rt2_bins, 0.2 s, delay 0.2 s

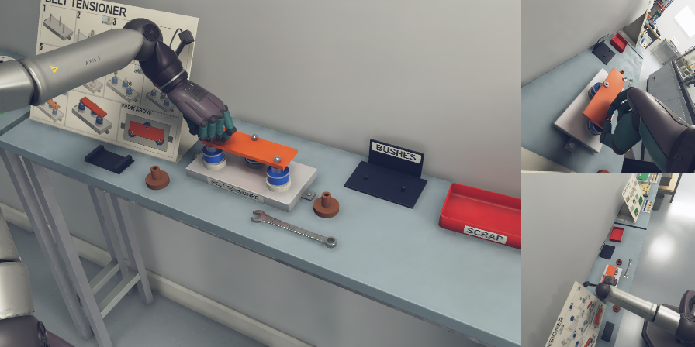R 619 78 959, 0 1 -100, 10 -100 -1, 6, tips 16 32 106, 18 61 109, 6 45 63, -10 42 56, -22 42 51. Base. Camera -100 -523 1641, 64 43 -64, 52 -85 -6

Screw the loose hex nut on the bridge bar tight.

0 128 128 128 127 128 206 229 129 128 128 128 128 128 128 128 131 128 128 131 128 128 129 128 128 128
